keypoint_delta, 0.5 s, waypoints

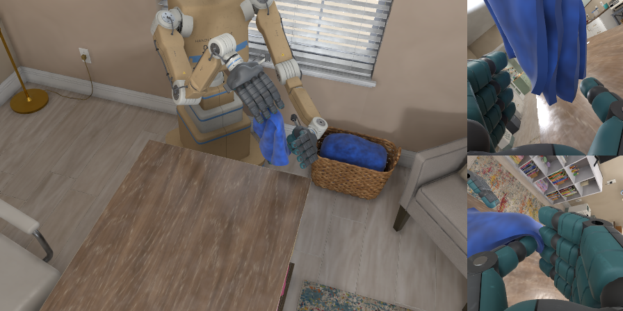R 117 992 1130, 58 53 -62, 1 -77 -64, 0, tips 0 -25 177, 43 2 183, 14 2 183, -14 2 183, -43 1 183. L 203 1239 1143, -56 -21 -80, -71 61 34, 102, tips 0 66 180, 43 -62 183, 14 -62 183, -14 -62 183, -43 -62 183. Camera 2145, 0 73 68, 100 0 0

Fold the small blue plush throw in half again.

R500500500500496497500503503t500517494i500491496m500491496r500491496l500492496 L500499497511490494488510505t500492500i500509500m500509500r500509500l500509500
